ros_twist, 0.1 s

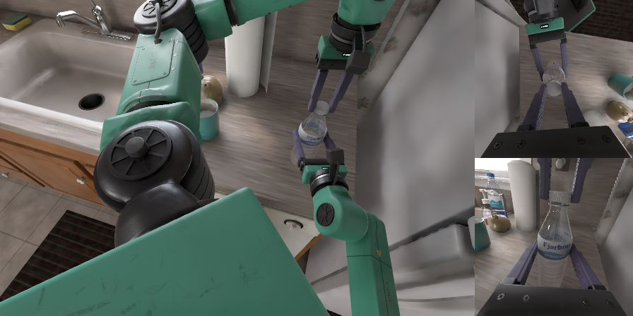R 414 309 106, 46 87 -17, 89 -46 1, 60. L 414 308 202, 0 0 -100, -85 53 0, 30. Camera 86 66 540, 26 50 -82, 89 -46 0

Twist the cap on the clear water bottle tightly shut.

right_twist: {linear: {x: 0.000, y: 0.000, z: 0.000}, angular: {x: 0.00, y: 0.00, z: 0.00}}
right_gripper: {position: 0.049}
left_twist: {linear: {x: -0.002, y: -0.003, z: -0.002}, angular: {x: -0.04, y: 0.02, z: -1.62}}
left_gripper: {position: 0.021}
